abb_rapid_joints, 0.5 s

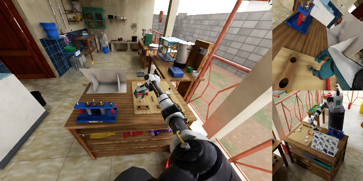R joints 37 45 67 67 -84 -52, 528 -500 869, 0 0 -100, 78 62 0, 30, tips 15 24 124, 23 69 126, 6 69 126, -10 40 66, -21 40 59. Torso joints 319. Base. Head -40 36. Camera 86 -62 1432, 59 -52 -62, -64 -76 3
MoveAbsJ [37.4,44.9,66.9,67.3,-84.1,-52.4], vmax, fine, tool0;
g_MoveTo 29.8;
Set_thumb [15.1,24.5,124.3];
Set_index [23.5,69.2,125.9];
Set_middle [6.5,69.3,125.6];
Set_ring [-9.8,40.2,66.1];
Set_little [-21.4,39.5,59.4];
Set_torso [319.5];
Set_base [0.0,0.0,0.0];
Set_head [-40.1,35.5];

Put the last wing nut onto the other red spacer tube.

MoveAbsJ [39.5,44.4,63.3,67.2,-85.7,-56.9], vmax, fine, tool0;
g_MoveTo 29.5;
Set_thumb [15.2,25.0,124.1];
Set_index [23.6,70.0,125.4];
Set_middle [6.5,69.7,125.7];
Set_ring [-9.8,40.3,66.5];
Set_little [-21.1,39.7,59.5];
Set_base [0.0,-0.3,0.0];
